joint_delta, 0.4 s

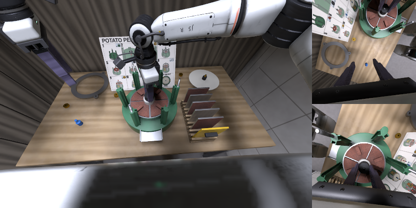R joints 105 8 -106 86 -74 77 148, 447 14 149, 0 0 -100, 96 28 0, 40. L joints 106 55 -85 99 102 -106 -14, 451 293 277, 0 0 -100, -86 -51 0, 70. Torso joints 330. Base. Head -3 56. Camera 141 -3 527, 56 -3 -83, -5 -100 0

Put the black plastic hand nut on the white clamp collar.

R500501500501500500500514 B500500500 E500500
